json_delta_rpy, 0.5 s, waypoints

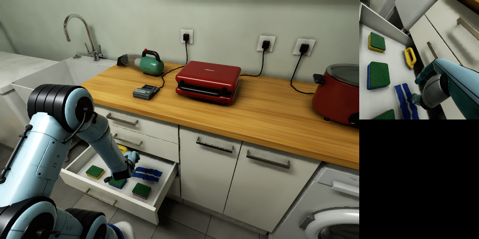R 654 -186 140, 19 -26 -95, 98 2 19, 28, tips 18 32 148, 25 78 149, 5 79 149, -15 79 144, -33 81 130. Camera -63 -197 1000, 73 -29 -62, -38 -92 -2

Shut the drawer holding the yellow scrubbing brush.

{"arm": {"position": {"x": 22.4, "y": 91.5, "z": 35.0}, "rotation": {"roll": 10.8, "pitch": -0.7, "yaw": -21.6}, "grip": 0.17, "thumb": {"thumb_x": 0.1, "thumb_y": 7.3, "thumb_z": -1.4}, "index": {"index_x": 0.0, "index_y": -5.4, "index_z": -1.3}, "middle": {"middle_x": 0.0, "middle_y": -3.0, "middle_z": -0.3}, "ring": {"ring_x": 0.0, "ring_y": -2.7, "ring_z": 0.0}, "little": {"little_x": 0.1, "little_y": -2.0, "little_z": 0.0}}}
